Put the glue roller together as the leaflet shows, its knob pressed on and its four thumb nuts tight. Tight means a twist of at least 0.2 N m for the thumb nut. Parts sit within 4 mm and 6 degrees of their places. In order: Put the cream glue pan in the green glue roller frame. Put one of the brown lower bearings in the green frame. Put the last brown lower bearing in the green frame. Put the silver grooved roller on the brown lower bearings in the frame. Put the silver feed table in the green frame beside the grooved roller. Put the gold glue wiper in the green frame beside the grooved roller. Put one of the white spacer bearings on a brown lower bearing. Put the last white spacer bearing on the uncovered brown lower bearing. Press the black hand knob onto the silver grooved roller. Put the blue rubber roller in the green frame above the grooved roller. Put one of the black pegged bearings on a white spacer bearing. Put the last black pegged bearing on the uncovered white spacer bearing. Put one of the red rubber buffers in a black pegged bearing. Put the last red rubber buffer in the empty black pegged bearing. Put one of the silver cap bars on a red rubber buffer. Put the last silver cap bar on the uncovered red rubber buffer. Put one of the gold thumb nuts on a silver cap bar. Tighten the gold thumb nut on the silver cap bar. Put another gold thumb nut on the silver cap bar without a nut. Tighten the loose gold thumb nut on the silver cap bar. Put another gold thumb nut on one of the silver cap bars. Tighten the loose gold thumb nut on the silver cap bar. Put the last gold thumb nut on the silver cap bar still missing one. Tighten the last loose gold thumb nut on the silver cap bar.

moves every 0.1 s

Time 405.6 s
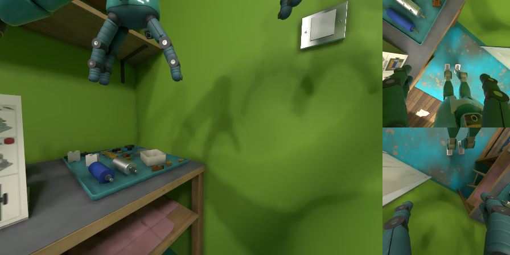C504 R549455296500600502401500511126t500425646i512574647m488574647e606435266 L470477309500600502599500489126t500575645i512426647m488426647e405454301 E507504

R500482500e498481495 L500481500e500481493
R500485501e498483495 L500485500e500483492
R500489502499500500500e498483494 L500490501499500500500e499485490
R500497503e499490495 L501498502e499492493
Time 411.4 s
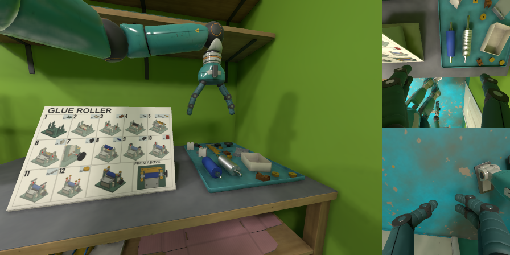C507 R521673134500600500458500591033t500474646i512524647m488524647e538542129 L512497360500600500599500514126t500575645i512426647m488426647e441452340 E546508

hold
hold
B508503494
B522506483
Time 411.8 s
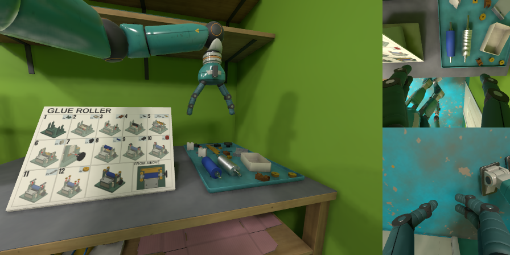C507 R522673135500600500458500591033t500474646i512524647m488524647e539542130 L512496360500600500599500514126t500575645i512426647m488426647e442453341 E546508

B536510472
B547513463
B553514459
B553514459
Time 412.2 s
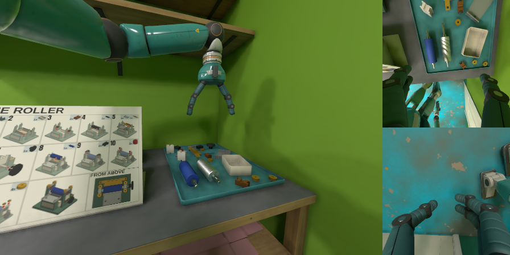C508 R522673134500600500458500591033t500474646i512524647m488524647e539542129 L512497360500600500599500514126t500575645i512426647m488426647e441452340 E546508

B548512463
B538510470
B525507480
hold
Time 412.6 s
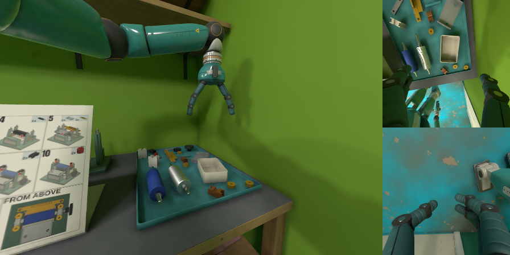C508 R521673134500600500458500591033t500474646i512524647m488524647e538542129 L512497360500600499599500514126t500575645i512426647m488426647e441452339 E546508

hold
hold
hold
hold
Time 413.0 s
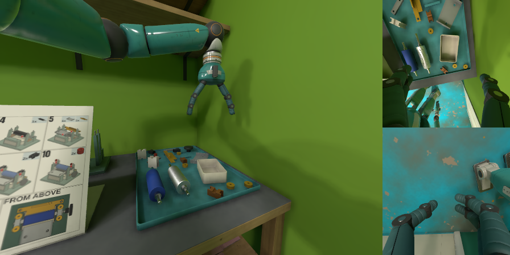C507 R522673135500600500458500591033t500474646i512524647m488524647e539542130 L512497360500600500599500514126t500575645i512426647m488426647e441453340 E546508

hold
hold
hold
hold
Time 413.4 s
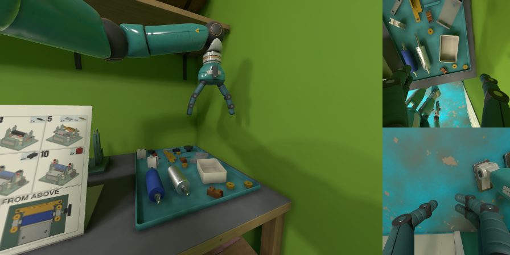C507 R522673135500600500458500591033t500474646i512524647m488524647e539542129 L512497360500600500599500514126t500575645i512426647m488426647e441453340 E546508

hold
E500504
E500511
E500516
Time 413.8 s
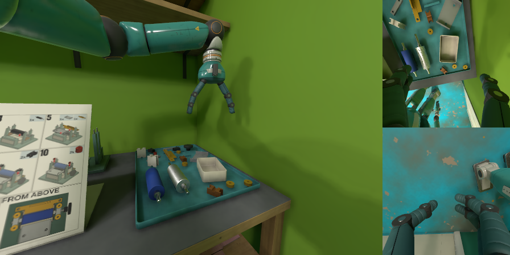C508 R521673134500600500458500591033t500474646i512524647m488524647e538542129 L512496360500600500599500514126t500575645i512426647m488426647e441452340 E546509

hold
hold
hold
hold
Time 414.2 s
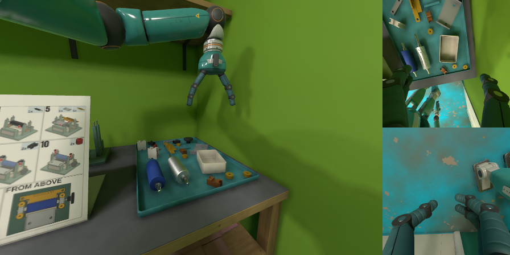C511 R521672135500600500458500591033t500474646i512524647m488524647e538541129 L512495360500600500599500514126t500575645i512426647m488426647e441451340 E546511

hold
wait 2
L509504504t500495500i500505500m500505500
L517511508t500488500i500512500m500512500
L517530507t500488500i500512500m500512500
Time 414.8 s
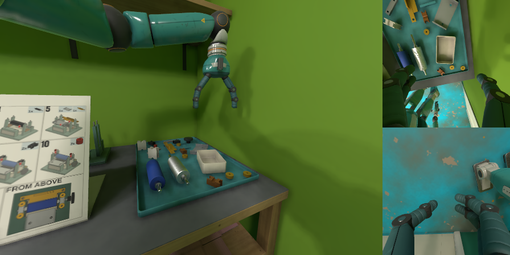C511 R521672134500600500458500591033t500474646i512524647m488524647e538541129 L515498362500600500599500514120t500569646i512432647m488432647e445452340 E546511

L511549505t500490500i500511500m500511500
L508560505t500493500i500511500m500511500
L509562505t500495500i500511500m500511500
L510559505t500495500i500511500m500511500
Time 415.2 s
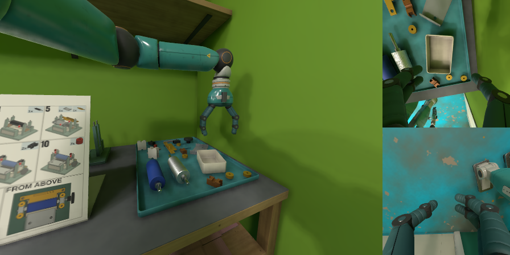C511 R521672134500600500458500591033t500474646i512524647m488524647e539541129 L520522364500600500599500514094t500558646i512447647m488447647e449463342 E546511

L510553505t500494500i500511500m500511500
L508538505t500492500i500511500m500511500
L505525503t500491500i500511500m500511500
L502512501t500491500i500512500m500512500
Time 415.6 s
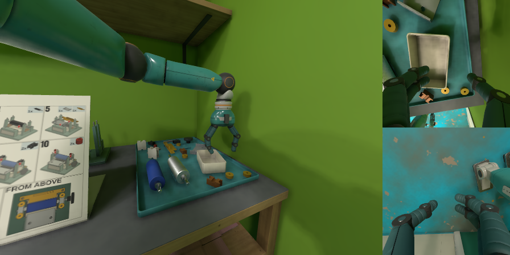C511 R521672135500600500458500591033t500474646i512524647m488524647e538541129 L523540366500600500599500514070t500548646i512461647m488461647e453471342 E546511

Lt500491500i500512500m500512500
L500500501t500492500i500512500m500512500
Lt500491500i500513500m500513500
Lt500489500i500513500m500513500
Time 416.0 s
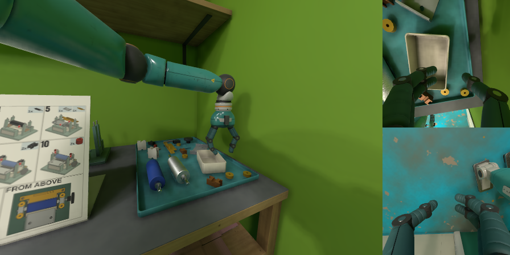C511 R521672134500600500458500591033t500474646i512524647m488524647e538541129 L523540366500600500599500514044t500538646i512476647m488476647e454472342 E546511

Lt500488500i500506500m500506500
Lt500487499i500505499m500505499
Lt500487499
L500502499t500495499i500506499m500506499
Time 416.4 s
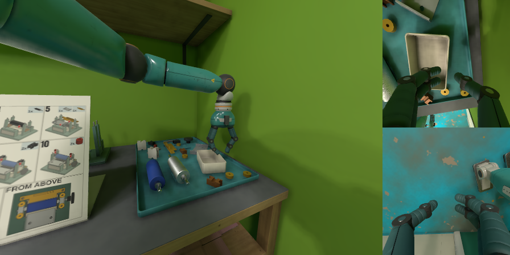C511 R521672134500600500458500591033t500474646i512524647m488524647e538541129 L523540366500600500599500514023t500522645i512482646m488482646e454472342 E546511

L500508498500501500500t500500499i500501500m500501500
L501516498t500497500i500501500m500501500
L501520498t500487496i500507497m500507497
L502520499t500497500i500499500m500499500
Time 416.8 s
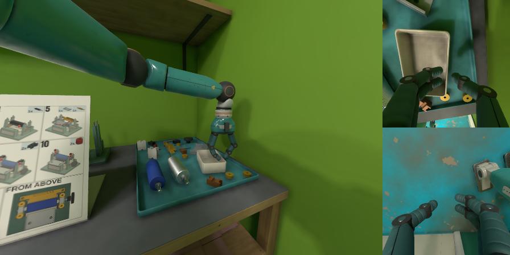C511 R521672134500600500458500591033t500474646i512524647m488524647e538541129 L524547366500600500599500513011t500515643i512487645m488487645e454475341 E546511

L502516499t500498500i500502500m500502500
L501511499t500503502i500495502m500495502
L500505500501500500500i500497501m500497501
L500501500
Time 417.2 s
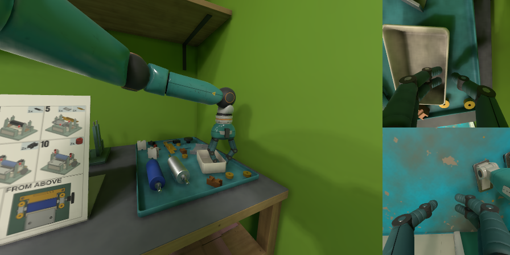C511 R521672135500600500458500591033t500474646i512524647m488524647e538541129 L524551365500600500599500513016t500517645i512484646m488484646e455477341 E546511

hold
hold
Lt500496500i500505500m500505500
hold
Lt500496500i500505500m500505500
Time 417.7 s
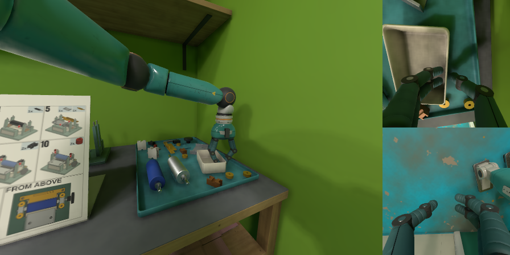C511 R521672134500600500458500591033t500474646i512524647m488524647e538541129 L524551365500600501599500513010t500514645i512487647m488487647e455477341 E546511

Lt500496500i500505500m500505500
Lt500496500i500505500m500505500
Lt500496500i500505500m500505500
Lt500496500i500505500m500505500
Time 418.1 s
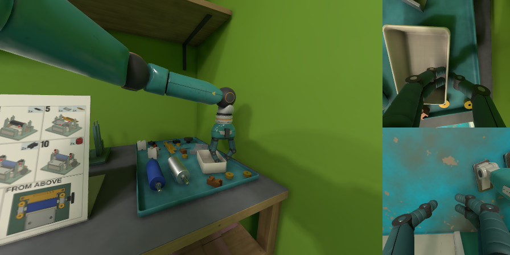C511 R521672135500600500458500591033t500474646i512524647m488524647e538541129 L524551365500600501599500513001t500510646i512492647m488492647e455477341 E546511

Lt500499500i500503500m500503500
Lt500488494i500509495m500509495
Lt500478487i500517490m500517490
Lt500472482i500522487m500521487
Li500521488
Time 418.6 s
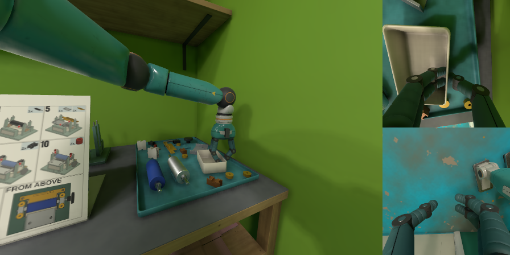C511 R521672134500600500458500591033t500474646i512524647m488524647e538541129 L524551365500600501599500513000t500508644i512494646m488494646e455477341 E546511

Li500521489m500520489
Lt500474484
L500497500
L500487500
L500477500500499500500
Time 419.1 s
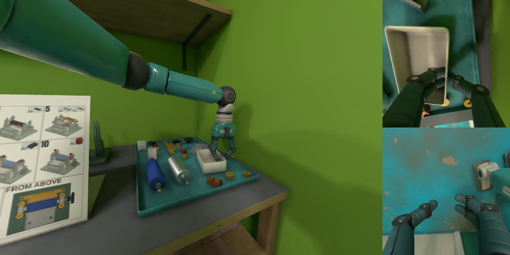C511 R521672134500600500458500591033t500474646i512524647m488524647e538541129 L524549365500600501599500513000t500508644i512494646m488494646e455476341 E546511

L499472500
L496469500500498500500e493482501
L489466501e487479502
L480467502500496500500
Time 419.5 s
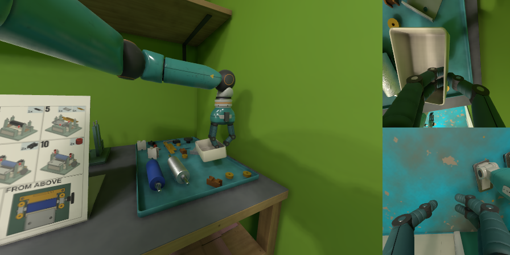C511 R521672135500600500458500591033t500474646i512524647m488524647e538541129 L522535366500600501599500515000t500508644i512494646m488494646e451468342 E546511

L469474502499488500500
L460477505499481500500
L449482508499479501500
L443482510500479500500
